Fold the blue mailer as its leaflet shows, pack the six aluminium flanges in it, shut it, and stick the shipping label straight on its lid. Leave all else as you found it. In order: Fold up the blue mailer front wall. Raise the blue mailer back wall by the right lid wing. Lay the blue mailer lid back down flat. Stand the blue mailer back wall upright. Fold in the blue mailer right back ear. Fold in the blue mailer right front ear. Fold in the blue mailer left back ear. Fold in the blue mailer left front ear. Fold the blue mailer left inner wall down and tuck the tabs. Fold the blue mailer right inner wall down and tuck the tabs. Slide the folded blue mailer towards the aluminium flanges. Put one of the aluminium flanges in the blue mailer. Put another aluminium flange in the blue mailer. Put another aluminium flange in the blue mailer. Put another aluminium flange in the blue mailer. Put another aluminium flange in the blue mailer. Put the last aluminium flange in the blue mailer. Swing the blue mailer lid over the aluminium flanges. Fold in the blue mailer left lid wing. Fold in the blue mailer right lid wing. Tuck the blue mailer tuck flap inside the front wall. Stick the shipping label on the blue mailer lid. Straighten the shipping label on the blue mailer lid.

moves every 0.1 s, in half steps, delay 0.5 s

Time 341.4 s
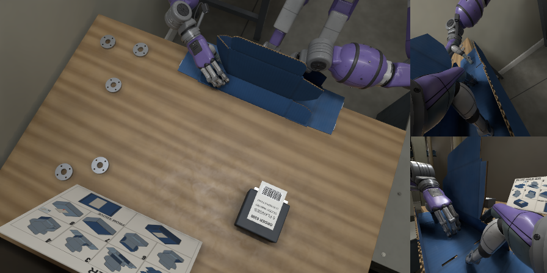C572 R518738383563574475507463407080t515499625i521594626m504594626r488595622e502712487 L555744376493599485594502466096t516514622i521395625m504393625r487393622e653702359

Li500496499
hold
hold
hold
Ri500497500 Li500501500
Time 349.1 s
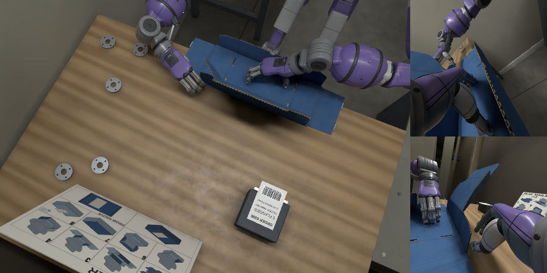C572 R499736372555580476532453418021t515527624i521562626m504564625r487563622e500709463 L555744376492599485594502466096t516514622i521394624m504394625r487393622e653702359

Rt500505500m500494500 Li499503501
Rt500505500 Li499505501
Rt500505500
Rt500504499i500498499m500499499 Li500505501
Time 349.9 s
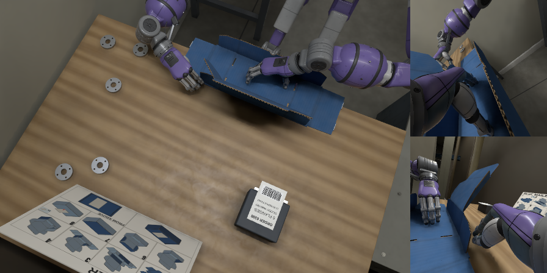C572 R499736372555580476532453418000t515538625i521551626m504551626r487551622e500709463 L555744376492599485594502466096t516514622i521397624m504394625r487393622e653702359

Ri498482492 Li501510502
hold
hold
Lm500503501
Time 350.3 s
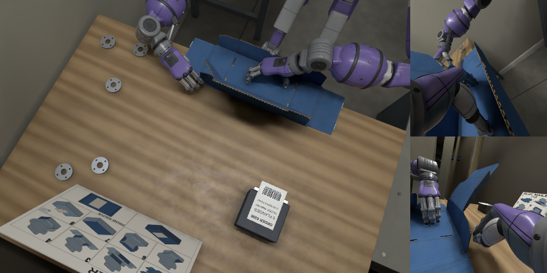C572 R498736372555580476532453418000t515542624i521551625m504549624r487551622e500709463 L555744376492599485594502466096t516514621i520398625m504394626r487393622e653702359

hold
hold
Li501510503
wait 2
Lm500502501
hold
Li501509501m500502500
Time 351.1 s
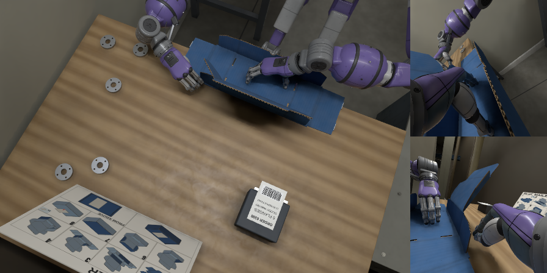C572 R498736372555580476532453418000t515545623i521551626m505549624r487551622e500709463 L555743376492599485594503466096t516514621i520399625m504394626r487393622e653702359

Li501508501
hold
Li501510502
Li501512503
Lm500501500
hold
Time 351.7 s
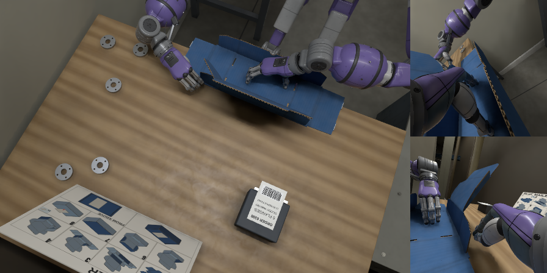C572 R498736372555580476532453418000t515545623i521551626m505549624r487551622e500709463 L555743376492599485594503466096t516514621i521399625m504394626r487393622e653702359

Li502510502
hold
hold
Lm499500500
Lm500499500
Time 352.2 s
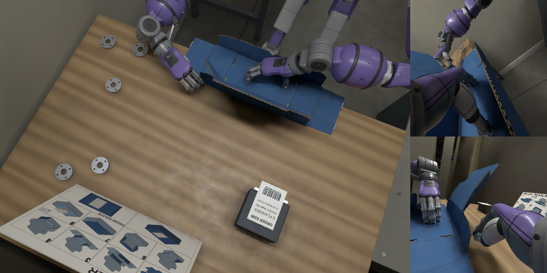C572 R498736372555580476532453418000t515545623i521551626m505549624r487551622e500709463 L555743376492599485594503466096t516514621i521399625m504395625r487393622e653702359

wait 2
Li501510502m500499500
R500502502498500500500
R504504510496496500500
R510506522494492500500e498502522
R516506532490488502500
R526506536488490500500
R540506538488496496500 Li501511502
R548504532490504494500
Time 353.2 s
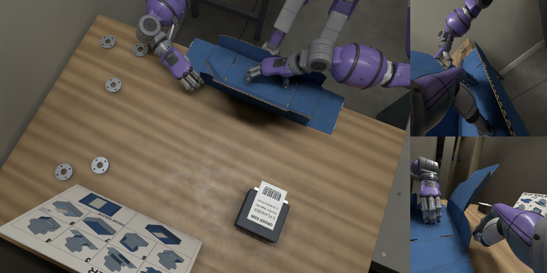C572 R499736373555580475533452419000t515545623i521551626m505549624r487551622e500710464 L555743376492599486594503467096t516514621i521399625m504394625r487393622e653702359

R552502522490510496500
R552502512492514496500 Li501512503
R546502502494516496500
R540502494496518496500 Li501511503
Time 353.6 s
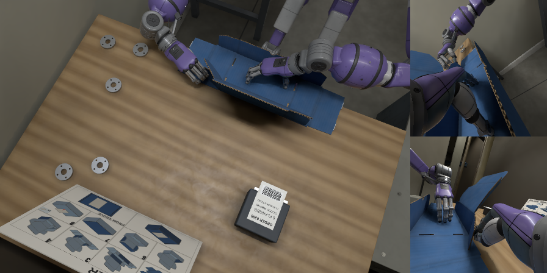C572 R504737380557578473538446425000t515545623i521551626m505549624r487551622e501711470 L555743376492599486594503466096t516514621i521399625m504394625r487393622e653702359

R532500490496520498500e512506534 Li501510502
R528500488496520498500
R524502488498520498500 Li501509502
R520502488498520500500
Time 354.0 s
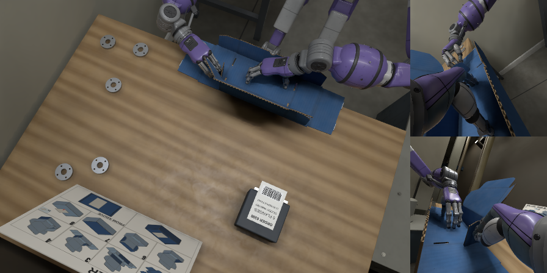C572 R515737384556574463530440426000t515545623i521551626m505549624r487551622e505716484 L555743376492599486594503466096t516514621i521399625m504394625r487393622e653702359

R512502488498516500500
R508502490498512500500
R504502492498510500500
R502502494498508500500
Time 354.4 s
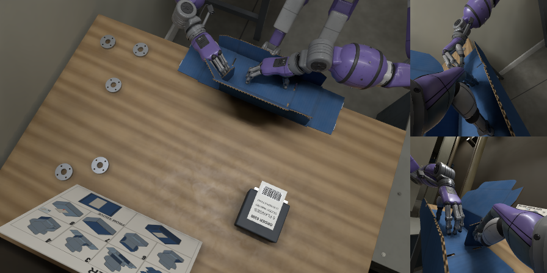C572 R521736382551572453519438424000t515545623i521551626m505549624r487551622e508718492 L555743376492599486594503466096t516514621i521399625m504394625r487393622e653702359

hold
hold
R498502496
hold
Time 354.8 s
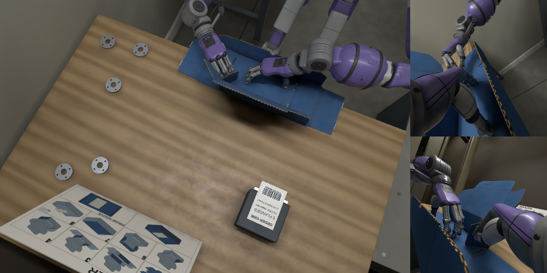C572 R524736380545572447510437423000t515545623i521551626m505549624r487551622e510718495 L555743376492599485594503466096t516514621i521399626m504394625r487393622e653702359

hold
Li501509502
hold
hold
